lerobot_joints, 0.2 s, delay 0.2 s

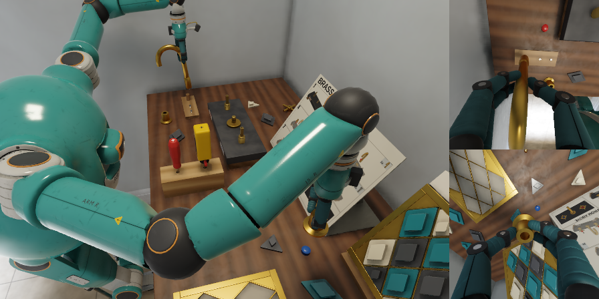R joints 100 66 -45 65 83 -115 -38, 585 -364 232, -1 0 -100, 50 87 0, 20, tips 0 -20 145, 12 14 146, -12 20 146. L joints 108 111 -77 100 -72 96 -74, 408 494 212, 0 0 -100, 2 -100 0, 9, tips 0 12 145, 12 -13 146, -12 -15 147. Torso joints 424. Base. Camera 348 -658 692, 15 74 -65, 98 -21 -2
{"right_j1.pos": 99.8, "right_j2.pos": 66.0, "right_j3.pos": -45.2, "right_j4.pos": 65.5, "right_j5.pos": 83.4, "right_j6.pos": -114.9, "right_j7.pos": -38.5, "right_grip.pos": 16, "right_thumb_x.pos": 0.0, "right_thumb_y.pos": -19.7, "right_thumb_z.pos": 145.0, "right_index_x.pos": 11.5, "right_index_y.pos": 14.2, "right_index_z.pos": 145.8, "right_middle_x.pos": -11.5, "right_middle_y.pos": 20.2, "right_middle_z.pos": 145.9, "left_j1.pos": 107.8, "left_j2.pos": 110.9, "left_j3.pos": -77.5, "left_j4.pos": 99.9, "left_j5.pos": -72.3, "left_j6.pos": 95.9, "left_j7.pos": -74.4, "left_grip.pos": 7, "left_thumb_x.pos": 0.0, "left_thumb_y.pos": 12.5, "left_thumb_z.pos": 145.3, "left_index_x.pos": 11.5, "left_index_y.pos": -12.9, "left_index_z.pos": 146.0, "left_middle_x.pos": -11.5, "left_middle_y.pos": -15.0, "left_middle_z.pos": 146.7, "t1.pos": 424.0, "forward.pos": 0.0, "left.pos": 0.0, "turn_left.pos": 0.0}

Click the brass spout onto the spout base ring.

{"right_j1.pos": 99.8, "right_j2.pos": 66.0, "right_j3.pos": -45.2, "right_j4.pos": 65.5, "right_j5.pos": 83.4, "right_j6.pos": -115.0, "right_j7.pos": -38.5, "right_grip.pos": 4, "right_thumb_x.pos": 0.0, "right_thumb_y.pos": 5.2, "right_thumb_z.pos": 133.1, "right_index_x.pos": 11.5, "right_index_y.pos": -0.8, "right_index_z.pos": 139.7, "right_middle_x.pos": -11.5, "right_middle_y.pos": -4.0, "right_middle_z.pos": 134.9, "left_j1.pos": 108.4, "left_j2.pos": 110.5, "left_j3.pos": -76.5, "left_j4.pos": 99.2, "left_j5.pos": -72.1, "left_j6.pos": 97.7, "left_j7.pos": -74.3, "left_grip.pos": 0, "left_thumb_x.pos": 0.0, "left_thumb_y.pos": -13.8, "left_thumb_z.pos": 130.6, "left_index_x.pos": 11.5, "left_index_y.pos": 6.0, "left_index_z.pos": 137.3, "left_middle_x.pos": -11.5, "left_middle_y.pos": 6.1, "left_middle_z.pos": 136.6, "t1.pos": 424.1, "forward.pos": 0.0, "left.pos": -0.1, "turn_left.pos": 0.0}
